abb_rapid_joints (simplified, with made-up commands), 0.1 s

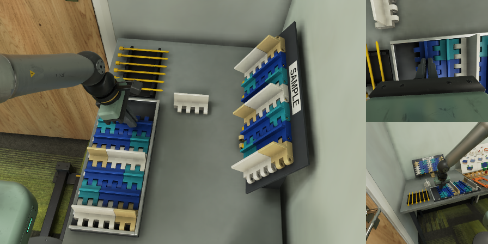R joints -37 24 24 110 -39 43 85, 379 390 864, 34 0 -94, 1 -100 0, 5. Torso joints 400. Base. Camera 570 -123 1695, -5 53 -84, 99 10 0
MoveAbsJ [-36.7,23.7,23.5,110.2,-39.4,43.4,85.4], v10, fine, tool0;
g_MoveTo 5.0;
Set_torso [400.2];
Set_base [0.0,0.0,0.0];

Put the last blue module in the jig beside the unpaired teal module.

g_MoveTo 22.0;
Set_base [0.0,0.2,0.0];
